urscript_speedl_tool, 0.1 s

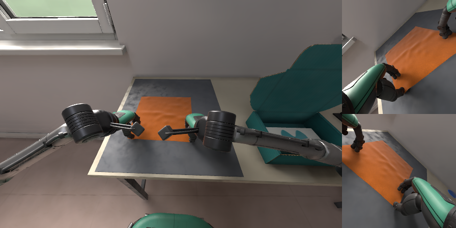R 66 380 236, 0 100 2, -6 -2 100, 36, tips 15 35 125, 21 87 125, 4 86 126, -10 40 66, -22 39 60. L -148 381 252, 0 100 2, -15 2 -99, 35, tips 15 -36 124, 21 -87 125, 4 -87 125, -10 -40 66, -21 -39 60. Base. Head 3 34. Camera 396, -1 74 67, 100 1 0

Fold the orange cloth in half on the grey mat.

speedl(in_tool([-0.001, -0.004, -0.009, 0.00, 0.00, 0.00]), a=5) # right
rq_move(171) # right
set_thumb([0.001, 0.035, -0.022]) # right
set_index([0.000, 0.000, 0.000]) # right
set_middle([0.000, 0.000, 0.000]) # right
set_ring([0.000, 0.000, 0.000]) # right
set_little([0.000, 0.000, 0.000]) # right
speedl(in_tool([0.001, 0.002, 0.003, 0.00, 0.00, 0.00]), a=5) # left
rq_move(172) # left
set_thumb([-0.001, -0.027, -0.012]) # left
set_index([0.000, 0.000, 0.000]) # left
set_middle([0.000, 0.000, 0.000]) # left
set_ring([0.000, 0.000, 0.000]) # left
set_little([0.000, 0.000, 0.000]) # left
set_base([0.000, 0.000, 0.00])
set_head([0.00, 0.00])
